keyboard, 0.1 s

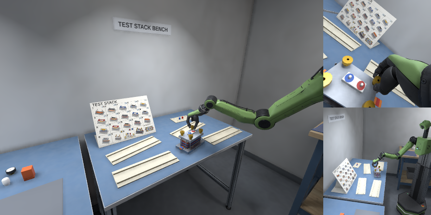R 211 448 905, 0 100 0, -71 0 70, 17, tips 9 30 124, 23 59 124, 5 64 124, -10 40 58. Base. Camera 559, 0 32 95, 100 -1 0

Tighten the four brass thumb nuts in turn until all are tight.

> k2 e4 j2 x15
